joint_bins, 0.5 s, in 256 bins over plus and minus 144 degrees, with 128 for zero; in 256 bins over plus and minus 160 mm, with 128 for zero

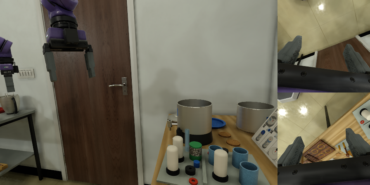R joints 144 31 43 107 97 93 -67, 464 -186 379, 0 -18 -98, 100 0 0, 94. L joints 149 111 46 136 -35 -146 90, 323 385 313, 0 0 -100, 0 100 0, 94. Torso joints 845. Base. Camera 320 -648 398, 62 76 -17, 77 -64 -6

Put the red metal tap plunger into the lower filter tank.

128 128 128 128 128 128 128 255 128 128 129 128 128 128 128 255 128 243 128 128
